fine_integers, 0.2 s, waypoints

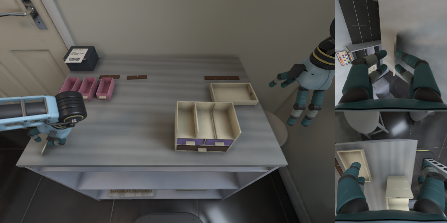R 427 -344 178, 0 0 -100, -100 5 0, 112, tips 19 -71 129, 19 71 129, -19 71 129, -19 -71 129. L 388 407 44, 0 71 -71, 0 -71 -71, 17, tips 18 16 131, 19 -17 131, -19 -16 131, -19 17 131. Base. Head 0 53. Camera 127 0 525, 60 0 -80, 0 -100 0
42661,-34442,17804,-21683,22721,-93,11170,1858,-7076,12860,1857,7120,12877,-1857,7066,12877,-1857,-7077,12881,38757,40690,4427,-23570,7,0,1660,1832,1616,13087,1857,-1664,13084,-1857,-1644,13085,-1857,1652,13080,0,0,0,-14,9201

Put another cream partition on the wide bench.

42656,-34451,17803,-21679,22718,-88,11170,1858,-7118,12839,1857,7180,12810,-1857,7076,12846,-1857,-7071,12887,38748,39277,5782,-23564,10,18,1658,1830,1652,13024,1857,-1690,13059,-1857,-1617,13089,-1857,1631,13117,-12,9,0,-17,9201
